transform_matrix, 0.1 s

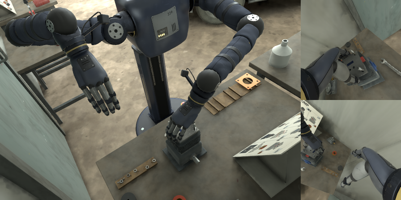R 411 -396 444, 0 0 -100, 100 0 0, 96, tips 15 -12 123, 21 106 124, 4 106 125, -13 107 122, -28 104 102. L 484 -200 181, -1 0 -100, 0 100 0, 83, tips 16 3 125, 21 -95 126, 4 -96 125, -12 -95 121, -27 -93 108. Base. Camera 894 -457 894, -63 25 -74, 52 84 -16
right matrix: 0.001 1.000 -0.001 0.411 1.000 -0.001 0.001 -0.396 0.001 -0.001 -1.000 0.444; gripper: 0.096; thumb: 0.015 -0.012 0.123; index: 0.021 0.106 0.124; middle: 0.004 0.106 0.125; ring: -0.013 0.107 0.122; little: -0.028 0.104 0.102
left matrix: -1.000 0.002 -0.013 0.484 0.002 1.000 0.000 -0.200 0.013 0.000 -1.000 0.181; gripper: 0.083; thumb: 0.016 0.003 0.125; index: 0.021 -0.095 0.126; middle: 0.004 -0.096 0.125; ring: -0.012 -0.095 0.121; little: -0.027 -0.093 0.108
base: 0.000 0.000 0.000

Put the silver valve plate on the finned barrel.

right matrix: 0.001 1.000 0.000 0.411 1.000 -0.001 0.001 -0.396 0.001 0.000 -1.000 0.445
left matrix: -1.000 0.001 -0.012 0.484 0.001 1.000 0.000 -0.200 0.012 0.000 -1.000 0.179; gripper: 0.069; thumb: 0.014 -0.016 0.126; index: 0.021 -0.085 0.127; middle: 0.004 -0.090 0.125; ring: -0.012 -0.091 0.121
